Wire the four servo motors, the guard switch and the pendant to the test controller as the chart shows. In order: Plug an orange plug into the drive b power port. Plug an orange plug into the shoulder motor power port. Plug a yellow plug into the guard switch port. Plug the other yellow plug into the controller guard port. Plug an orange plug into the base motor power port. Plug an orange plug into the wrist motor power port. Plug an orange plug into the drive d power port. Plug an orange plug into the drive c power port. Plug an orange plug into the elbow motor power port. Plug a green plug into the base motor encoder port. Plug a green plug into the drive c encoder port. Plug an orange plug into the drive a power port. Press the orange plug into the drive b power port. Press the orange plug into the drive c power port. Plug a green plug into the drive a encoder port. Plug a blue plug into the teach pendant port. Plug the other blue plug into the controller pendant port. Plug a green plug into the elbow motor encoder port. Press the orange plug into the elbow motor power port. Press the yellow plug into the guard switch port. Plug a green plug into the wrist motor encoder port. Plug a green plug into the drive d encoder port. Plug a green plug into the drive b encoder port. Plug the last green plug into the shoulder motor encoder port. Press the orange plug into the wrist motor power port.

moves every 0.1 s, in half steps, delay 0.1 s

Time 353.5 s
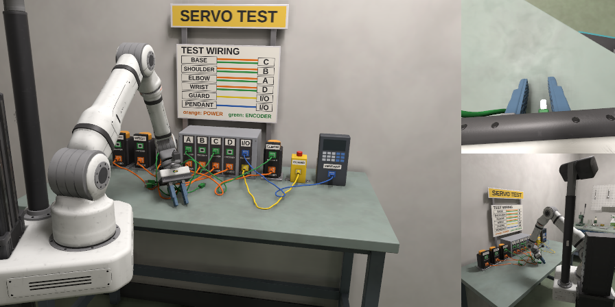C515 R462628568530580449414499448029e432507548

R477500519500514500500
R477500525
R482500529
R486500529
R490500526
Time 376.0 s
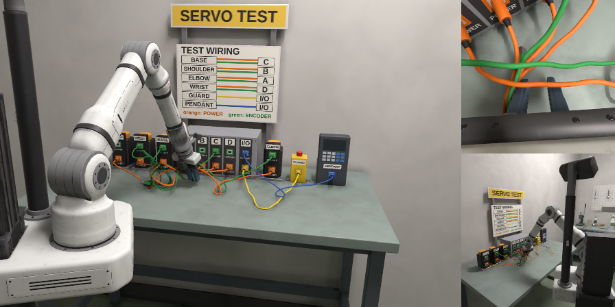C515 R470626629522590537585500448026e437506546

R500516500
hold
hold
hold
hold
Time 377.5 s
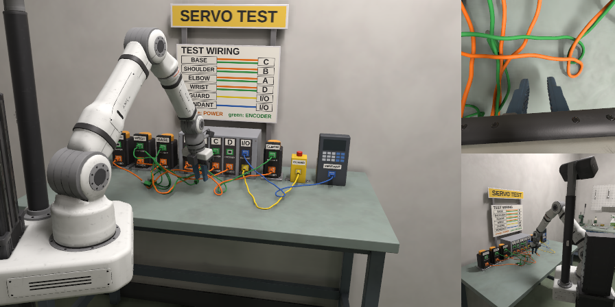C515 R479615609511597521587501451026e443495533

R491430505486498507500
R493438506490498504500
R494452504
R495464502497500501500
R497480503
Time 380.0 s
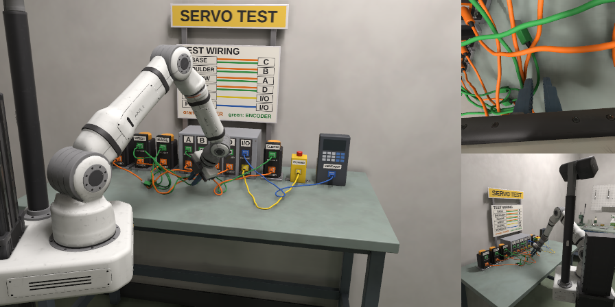C515 R470623613453576546557565450014e460507536

R487520512
R486524514
R488518513
R492512510
R493508506
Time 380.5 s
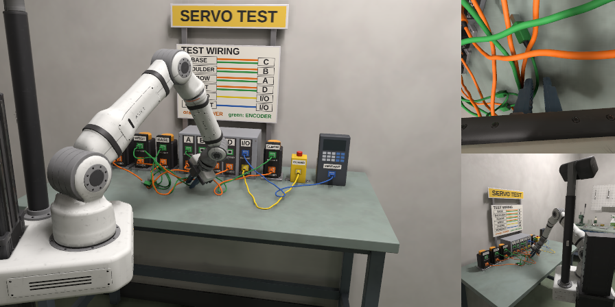C515 R467628616453576546557565450014e460510539

R497506503
hold
hold
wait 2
R498500499500500500497
hold
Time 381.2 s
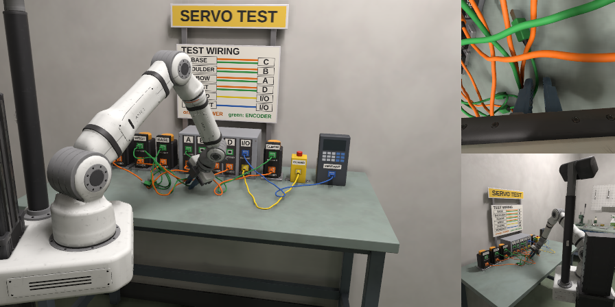C515 R466629616453576546557565450014e460511540

hold
R500498500500500500497
hold
R500500500500500500497
hold
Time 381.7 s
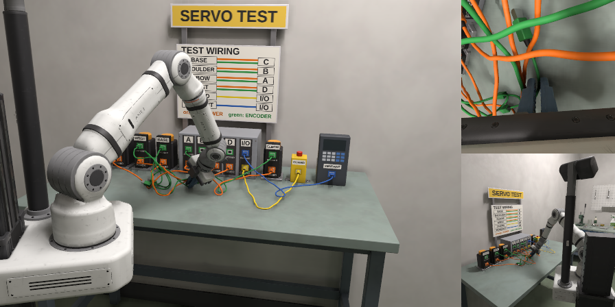C515 R466628616453576546557565450004e460511540

hold
R505498493
R512498486
R523498475500500500508
R531498465
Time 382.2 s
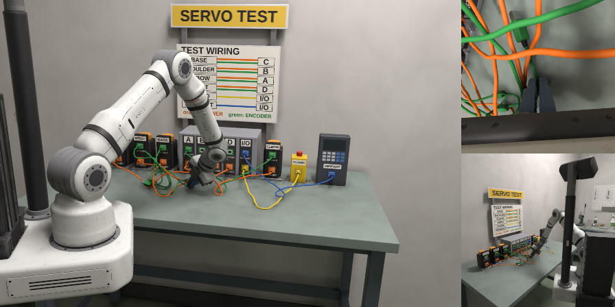C515 R468628614453576546556565450004e460511539

R535498456
R534498449
R529498445
R521498442
R516500439
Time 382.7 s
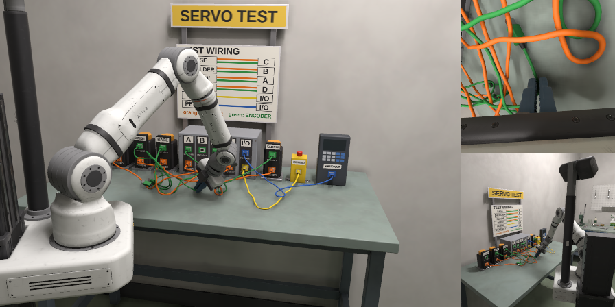C515 R476628602453575546556566450004e466508533

R514502439
R513502441
R513502447
R509500456
R507500466
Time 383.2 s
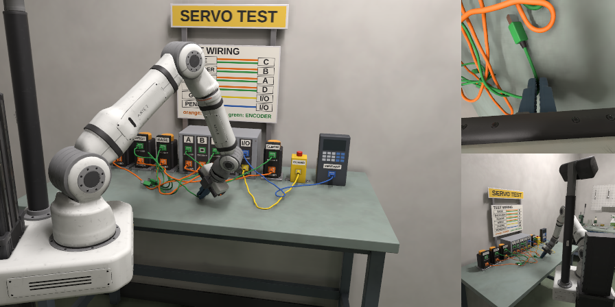C515 R480628588453576546556566450004e470505526

R504500478
R502500490
hold
hold
hold
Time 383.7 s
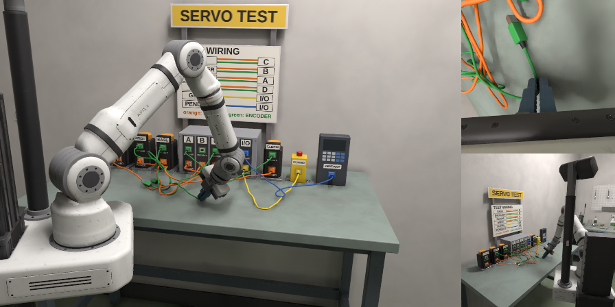C515 R481628584453576546557565450004e471504524

hold
hold
hold
hold
hold
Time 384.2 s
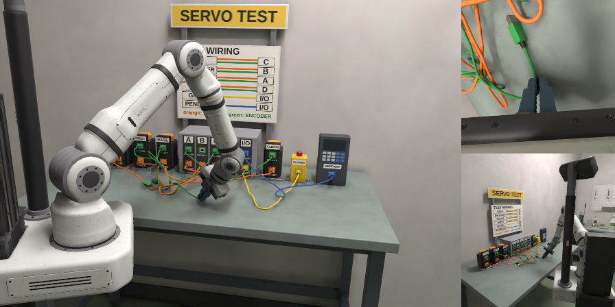C515 R481628584453576546557565450004e471504524

hold
hold
hold
R500500500500500500514
R500500500500500500510
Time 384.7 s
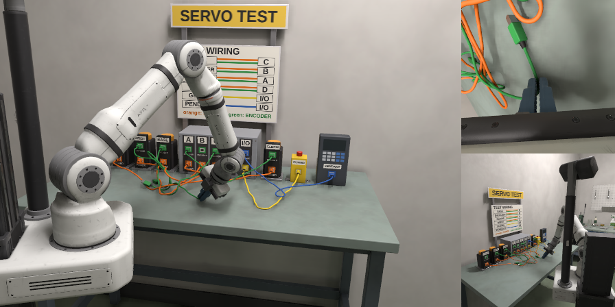C515 R481628584453576546557565450004e471504524

hold
hold
hold
hold
hold
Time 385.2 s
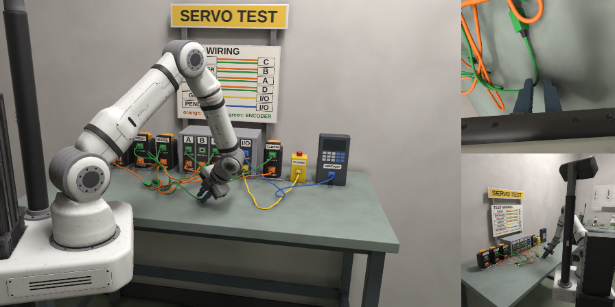C515 R481628584453576546557565450014e471504524

R498498499500500500497
hold
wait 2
R500500500500500500497
hold
R500500500500500500497
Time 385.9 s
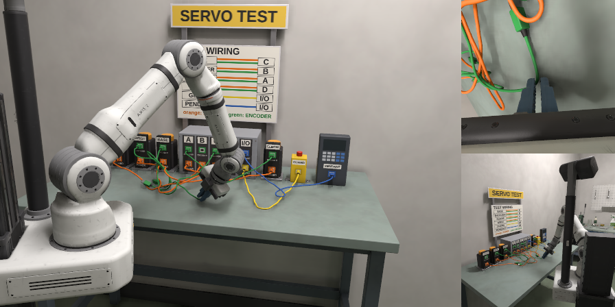C515 R480628584453576546557565450007e471504524

hold
R501500498499500497500
R501498492494504489500
R501496487485508479500
R498496484476514469500
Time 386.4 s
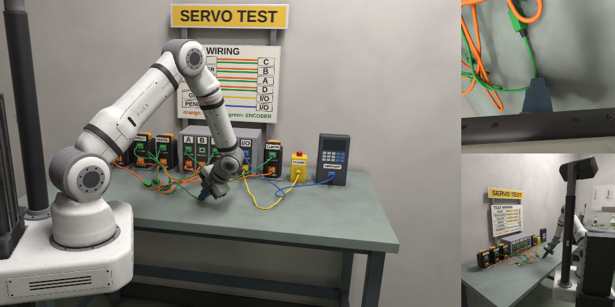C515 R481628583458579544559561447000e467501523

R498496484471516460500
R499498487469514459500
R500496489470512462500
R501498492471512465500
R500498494475512466500
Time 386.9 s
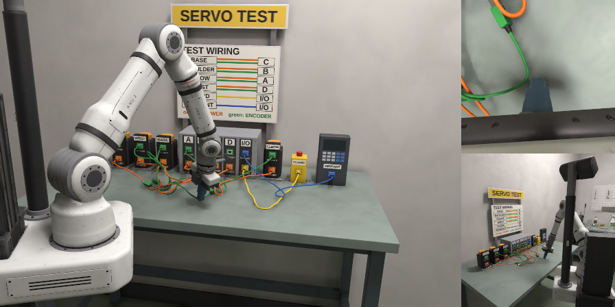C515 R481627579491596525565524428000e452492524

R498500495476510469500
R500500494475508471500
R501502492471510469500
R502502490467510465500
R502502490466510462500
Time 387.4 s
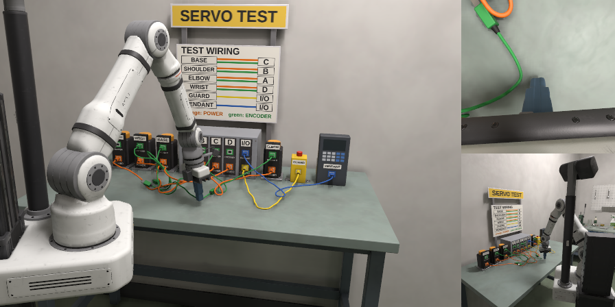C515 R480627578516599505562493422000e445492529

R504502491467508463500
R503502488471506469500
R502502486477504476500
R501502487486504486500
R500502494494502493500
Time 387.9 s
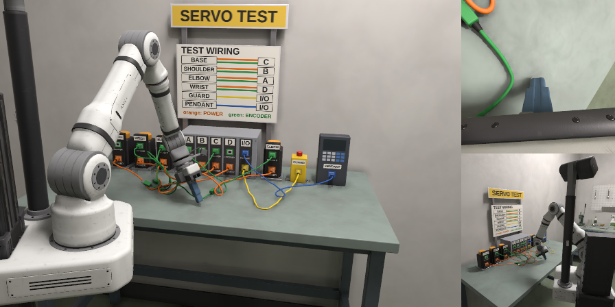C515 R480627575544587477549455425000e437499540

hold
hold
R499496502499498502516
R501486507501494503500
R504474512503486503500
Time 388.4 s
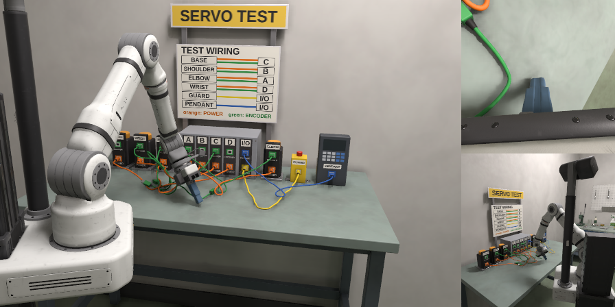C515 R480627575545586476549453426000e437499540

R503468519507470505500
R501466524510456508500
R500476532511446511500
R499488540510442513500
R500498548510448513500
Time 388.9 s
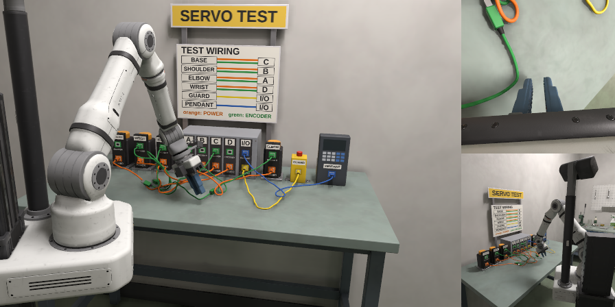C515 R480620582544590497574462445016e436491532

R498504547507458509500
R501512535504474506500
R500518522
R500514511
hold
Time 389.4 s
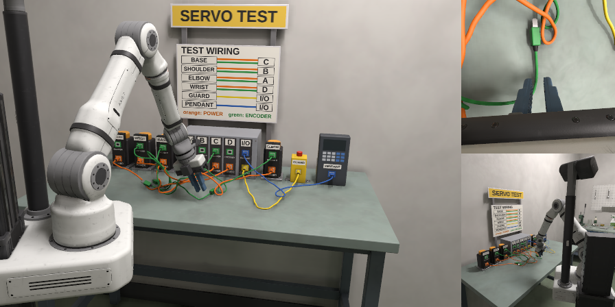C515 R479623591537592511588469465016e438493533

hold
hold
R512512507498504516500
R523524518498506532500
R528528522500506532500
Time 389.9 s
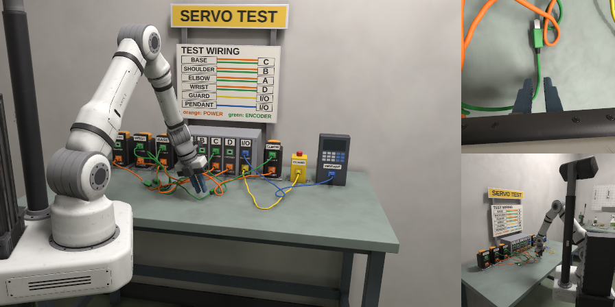C515 R481624592531595510589475463016e439494534

R517526516499504523500
R506518507499502513500
R503514503
R502508501
hold
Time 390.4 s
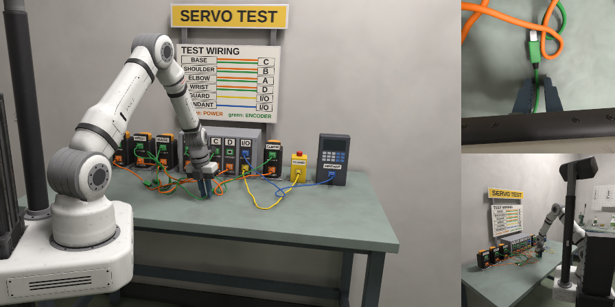C515 R484630595517598509591488461016e447500537

hold
R500500500500500500496
hold
hold
R501500498500500500497
hold
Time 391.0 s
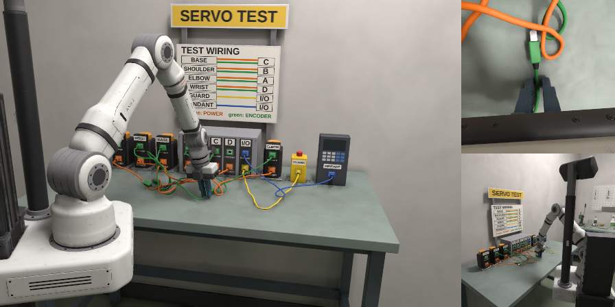C515 R484630595517598509591488461008e447500537

R500498500500500500497
hold
hold
hold
R499496497
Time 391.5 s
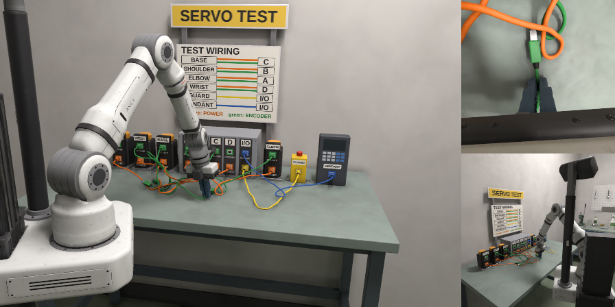C515 R484630595517598509591488461004e447500537

R498492495
hold
hold
hold
hold
